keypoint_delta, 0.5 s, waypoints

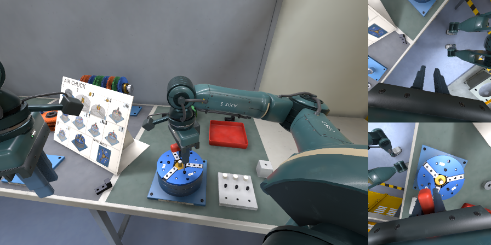R -1 368 356, 3 100 2, -38 -1 93, 17. L -248 262 188, 0 100 0, 37 0 -93, 22. Base. Head -37 34. Camera 521, 0 57 82, 100 0 0

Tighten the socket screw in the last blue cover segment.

R506500495500500541487500472 B500500500
